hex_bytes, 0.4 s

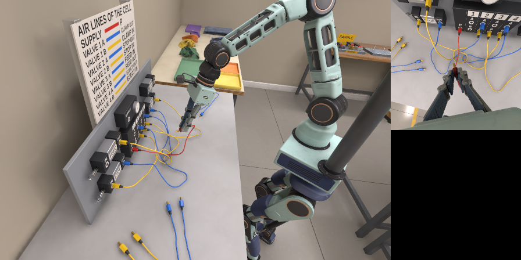R 1 492 642, -31 94 -11, -33 0 94, 13. Base. Camera 692, 5 62 78, 100 -8 0

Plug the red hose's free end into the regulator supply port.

C948C37B4621A29C06FFF800800800
